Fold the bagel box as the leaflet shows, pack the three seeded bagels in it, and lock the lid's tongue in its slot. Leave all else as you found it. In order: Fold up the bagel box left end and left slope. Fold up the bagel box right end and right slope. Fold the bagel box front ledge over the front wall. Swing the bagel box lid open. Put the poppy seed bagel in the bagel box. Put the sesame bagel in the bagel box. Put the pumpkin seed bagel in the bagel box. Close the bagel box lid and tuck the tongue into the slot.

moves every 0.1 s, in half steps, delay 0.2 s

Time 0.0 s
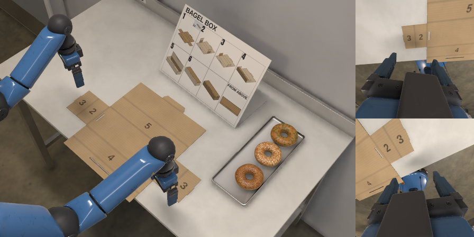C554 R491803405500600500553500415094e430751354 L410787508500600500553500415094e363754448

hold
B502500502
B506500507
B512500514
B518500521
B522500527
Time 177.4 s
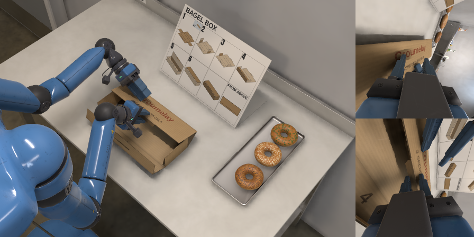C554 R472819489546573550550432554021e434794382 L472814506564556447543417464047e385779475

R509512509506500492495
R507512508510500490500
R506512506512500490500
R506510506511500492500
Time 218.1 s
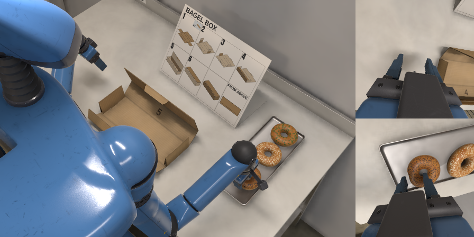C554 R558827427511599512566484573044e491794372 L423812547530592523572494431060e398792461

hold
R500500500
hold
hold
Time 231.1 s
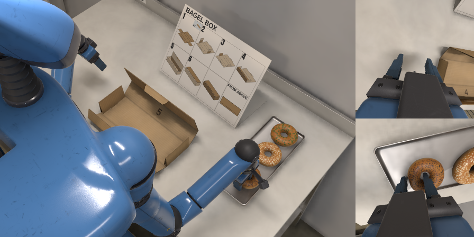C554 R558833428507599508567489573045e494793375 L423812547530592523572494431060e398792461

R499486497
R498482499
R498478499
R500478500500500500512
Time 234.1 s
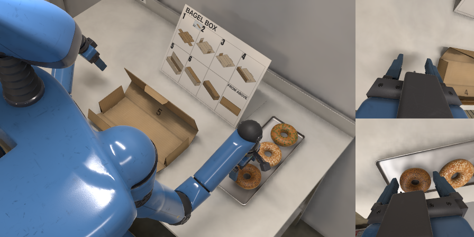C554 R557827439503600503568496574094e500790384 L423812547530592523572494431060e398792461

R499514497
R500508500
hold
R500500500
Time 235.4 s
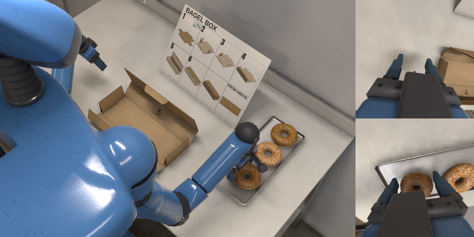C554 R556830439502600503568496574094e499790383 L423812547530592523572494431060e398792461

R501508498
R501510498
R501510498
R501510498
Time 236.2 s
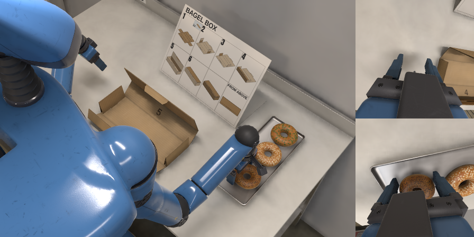C554 R557834439502600503567496574094e499791383 L423812547530592523572494431060e398792461

R500500500
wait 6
R500500500500500500496
hold
hold
hold
hold
hold
R500500500499500502497
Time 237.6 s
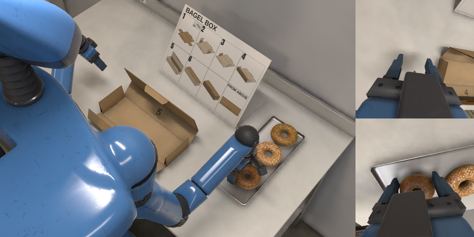C554 R557834439503600504567496574090e499791383 L423812547530592523572494431060e398792461

hold
R500500500500500500497
hold
R500500500500500500497
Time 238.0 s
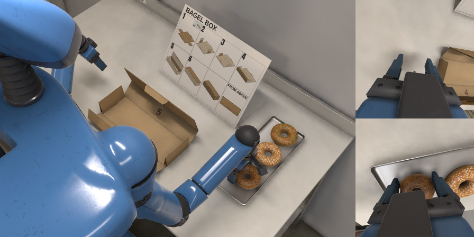C554 R557834439502600503568496574085e499790383 L423812547530592523572494431060e398792461

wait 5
R501500498500500500504
hold
hold
hold
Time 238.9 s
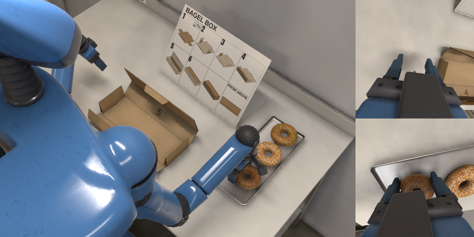C554 R557834439502600503567496574082e499790383 L423812547530592523572494431060e398792461

R498500499500500500497
hold
R500500500
hold
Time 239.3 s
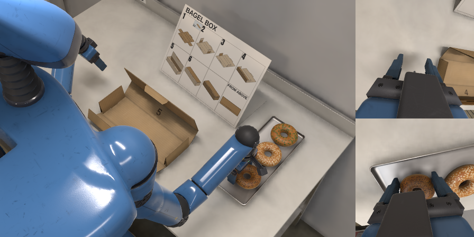C554 R557834439502600503567496574086e499791383 L423812547530592523572494431060e398792461

hold
hold
R500492500
R500486500
R498484499
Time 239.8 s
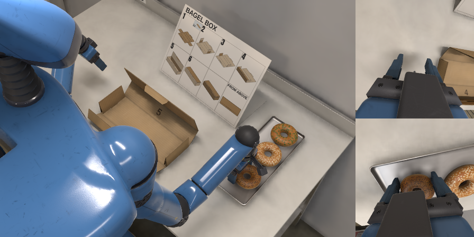C554 R557834439502600503567496574084e499791383 L423812547530592523572494431060e398792461

R498482499
R500482500
R500484500500500500497
R500490500500500500496
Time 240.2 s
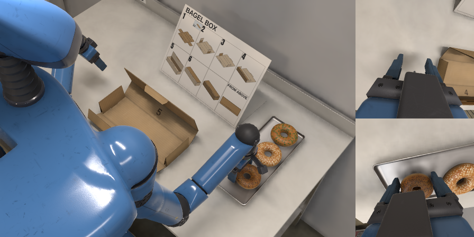C554 R557831439502600503567496574084e499790383 L423812547530592523572494431060e398792461

R500496500500500500509
R500498500
hold
hold
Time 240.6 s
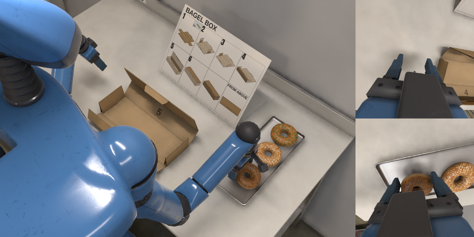C554 R557829439502600503567496574080e499790383 L423812547530592523572494431060e398792461

hold
hold
hold
hold
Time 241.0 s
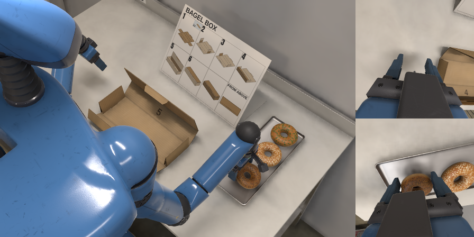C554 R557829439502600503567496574083e499790383 L423812547530592523572494431060e398792461

hold
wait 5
R501506498
R501514498
R501516498
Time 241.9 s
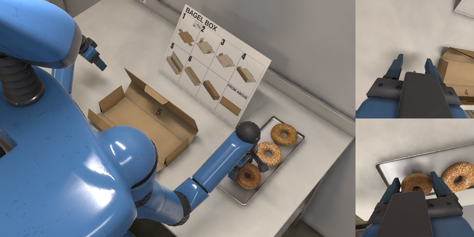C554 R557829439502600503567496574083e499790383 L423812547530592523572494431060e398792461

R500514500
R500514500
R500514500
hold
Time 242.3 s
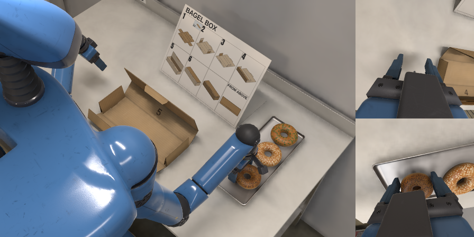C554 R557832438502600503567496574083e499790383 L423812547530592523572494431060e398792461

hold
hold
R500502500500500500497
hold
hold
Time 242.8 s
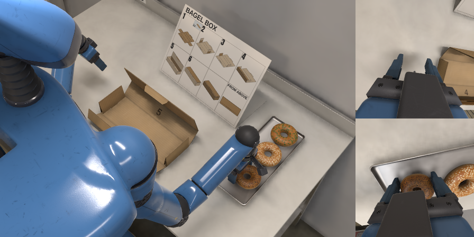C554 R557834439502600503567496574083e499791383 L423812547530592523572494431060e398792461

R501500498500500500497
hold
R498500499499500502497
hold
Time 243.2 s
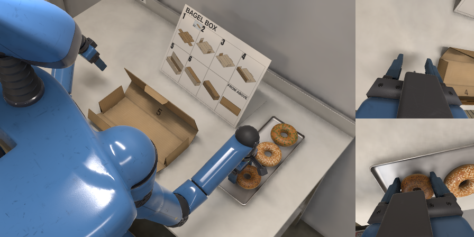C554 R557834438503600504567496574079e499791382 L423812547530592523572494431060e398792461

R500500500500500500497
hold
R500500500500500500497
hold
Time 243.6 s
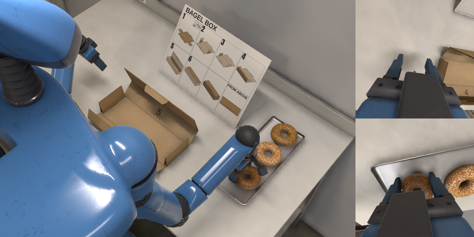C554 R557834438502600503567496574075e499791383 L423812547530592523572494431060e398792461

R500500500500500500497
hold
R501500498500500500497
hold
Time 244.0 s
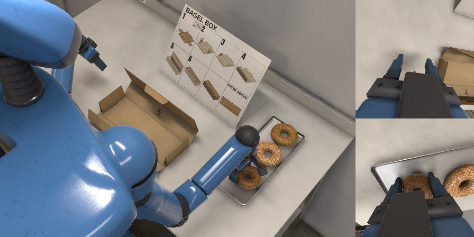C554 R557834439502600504567496574071e499791383 L423812547530592523572494431060e398792461

R498500499500500500497
hold
R500500500499500502497
hold
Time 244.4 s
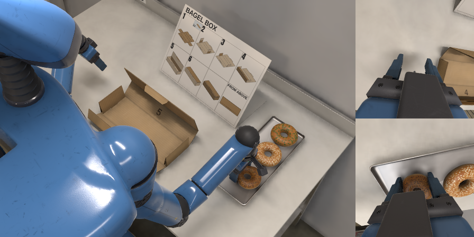C554 R557834438503600504567496574068e498791382 L423812547530592523572494431060e398792461

R501500498500500500497
hold
R500500500500500500497
hold
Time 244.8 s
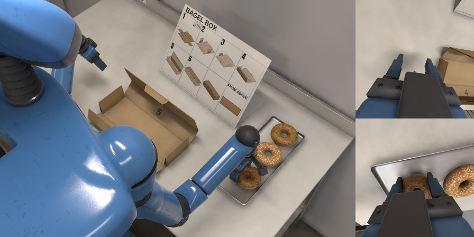C554 R557834438502600503567496574064e499791383 L423812547530592523572494431060e398792461

R500500500500500500497
hold
R501500498500500500497
hold
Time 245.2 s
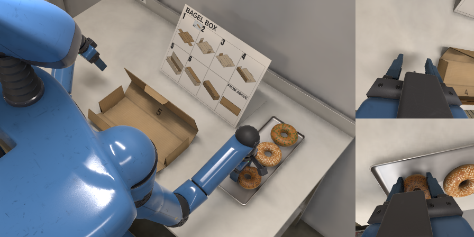C554 R557834439502600504567496574062e499791383 L423812547530592523572494431060e398792461

R498500499500500500497
hold
R500500500497500501497
hold
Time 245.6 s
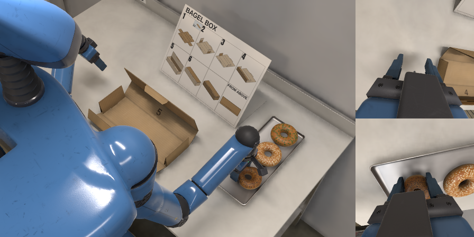C554 R557834438502600504567496574059e499791382 L423812547530592523572494431060e398792461

R500500500500500500500
hold
hold
hold
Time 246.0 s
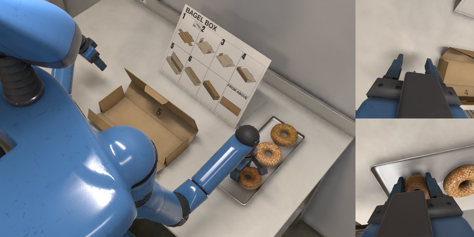C554 R557834439502600503567496574058e499790383 L423812547530592523572494431060e398792461

hold
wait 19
R501494498
R500486500
R500482500
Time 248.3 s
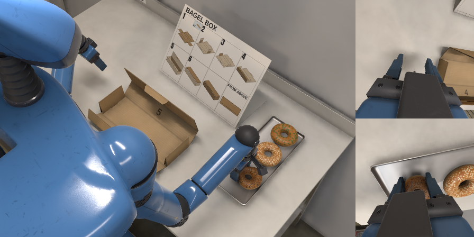C554 R557834439502600503567496574058e499791383 L423812547530592523572494431060e398792461

R500482500
R500482500
R500484500
R500490500
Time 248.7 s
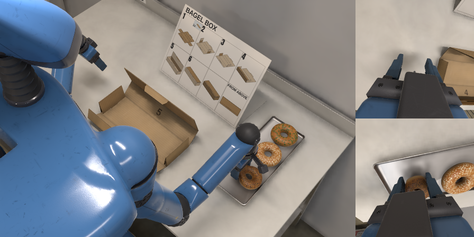C554 R557830438502600503567496574057e499790383 L423812547530592523572494431060e398792461

hold
hold
hold
hold
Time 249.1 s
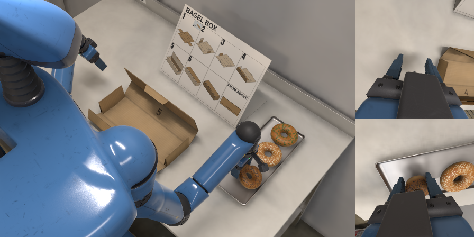C554 R557829438502600503567496574057e500790383 L423812547530592523572494431060e398792461

hold
hold
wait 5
R500506500
R500512500
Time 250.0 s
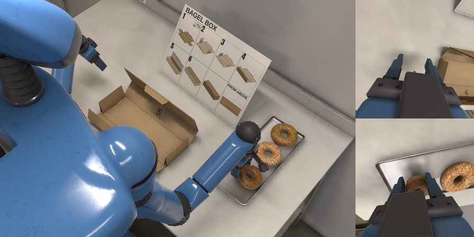C554 R557829439502600503567496574057e500790383 L423812547530592523572494431060e398792461

R500514500
R501516498
R501516498
R500512500
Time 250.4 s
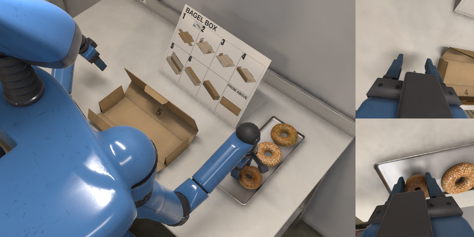C554 R557831439502600503567496574057e499790383 L423812547530592523572494431060e398792461

R500508500
hold
hold
hold
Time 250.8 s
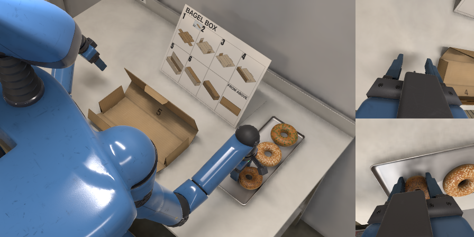C554 R557834439502600503567496574057e499790383 L423812547530592523572494431060e398792461

hold
R498500499500500500537
R497500501
hold
R500498500
R500492500499500502500
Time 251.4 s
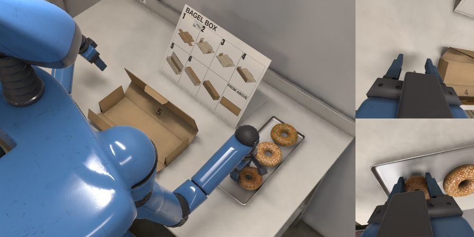C554 R557834439503600503567496574062e499791383 L423812547530592523572494431060e398792461

R501488498
R503486499
R501484498
R501484498499500502500
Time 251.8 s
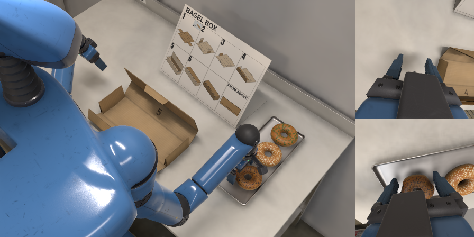C554 R557833438502600503567497574094e499790383 L423812547530592523572494431060e398792461

R503486499
R508490493497500501500
R515496485
R518496483499500502500
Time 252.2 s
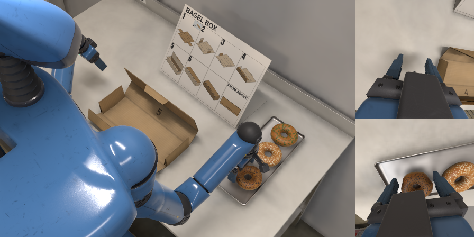C554 R557829438501600502567497574094e500790384 L423812547530592523572494431060e398792461

R517494484
R517496484
R516498486497500501500
R510498490
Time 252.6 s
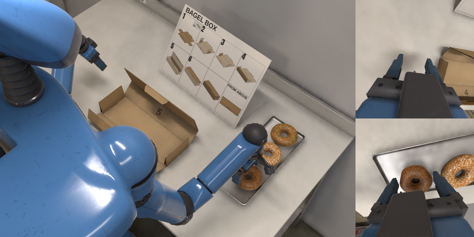C554 R561828435500600501567499574094e502789384 L423812547530592523572494431060e398792461

R502498496500500500500
hold
R500500500
hold
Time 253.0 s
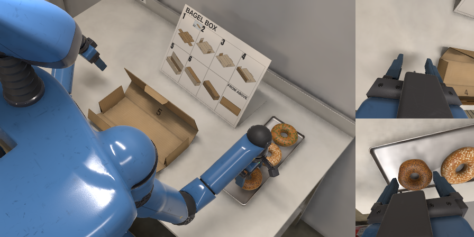C554 R563828433500600501567500574094e503789383 L423812547530592523572494431060e398792461

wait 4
R498502499
R498506499
R500508500
R500508500
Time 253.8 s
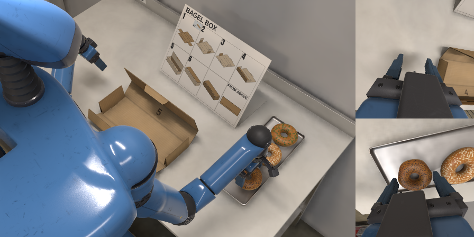C554 R563828433500600501567500574094e503789383 L423812547530592523572494431060e398792461

R500506500
R500506500
R500508500
R500508500
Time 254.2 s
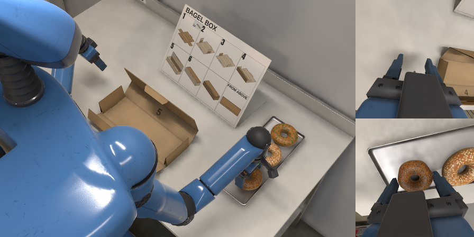C554 R563830433500600501567500574094e503789383 L423812547530592523572494431060e398792461

hold
hold
R500502500
hold
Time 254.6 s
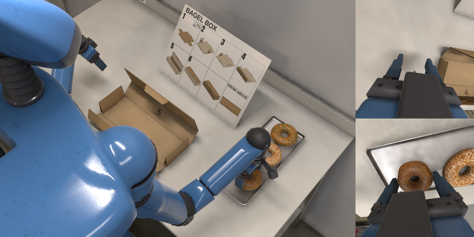C554 R563831433500600501567500574094e503789383 L423812547530592523572494431060e398792461

hold
hold
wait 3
R500504500
R500506500
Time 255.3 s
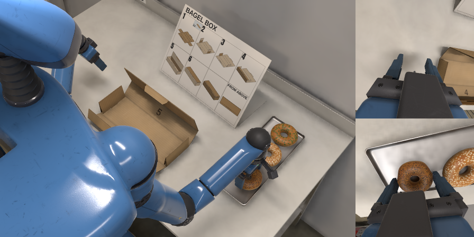C554 R563831433500600501567500574094e503789383 L423812547530592523572494431060e398792461

R500508500
R500508500
R500506500
hold
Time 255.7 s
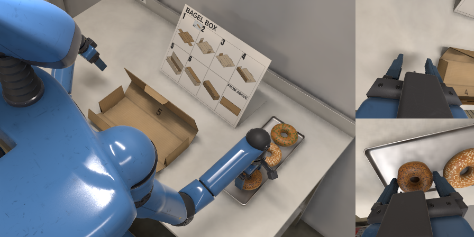C554 R563832433500600501567500574094e503789383 L423812547530592523572494431060e398792461

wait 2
R500506500
R500508500
R500508500
R498508499
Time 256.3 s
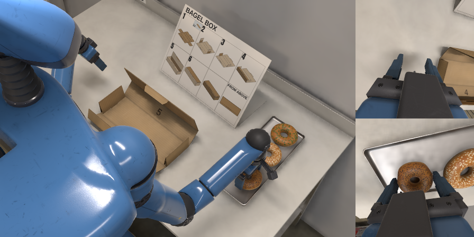C554 R563833433500600501567499574094e503789383 L423812547530592523572494431060e398792461

R498508499
hold
hold
hold
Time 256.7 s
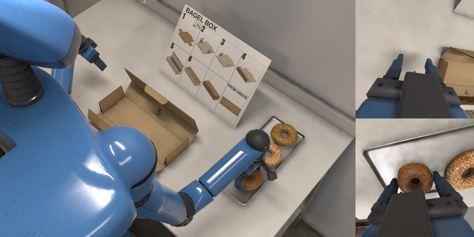C554 R563834433500600501567499574094e502789383 L423812547530592523572494431060e398792461

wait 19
R500506500
R500510500500500500490
R500510500500500500490
R500506500500500500490
hold
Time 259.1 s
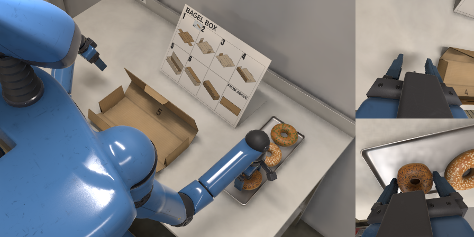C554 R563834433500600501567499574094e502789383 L423812547530592523572494431060e398792461

hold
R498506499499500502490
R498506499499500502490
R500504500500500500496
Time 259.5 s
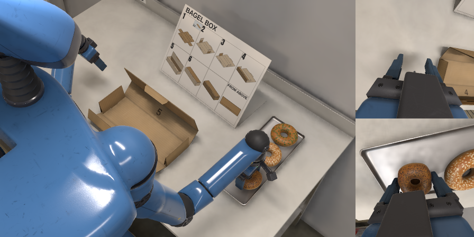C554 R563834433501600501567499574079e502789383 L423812547530592523572494431060e398792461

hold
hold
hold
hold
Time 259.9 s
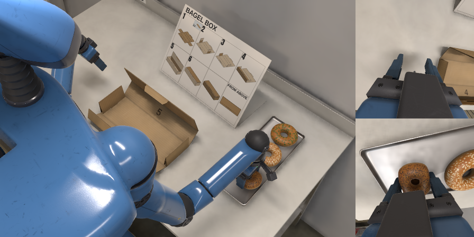C554 R563835433501600501567499574074e502789383 L423812547530592523572494431060e398792461

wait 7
R498496499
R498488499
R500484500
R500480500
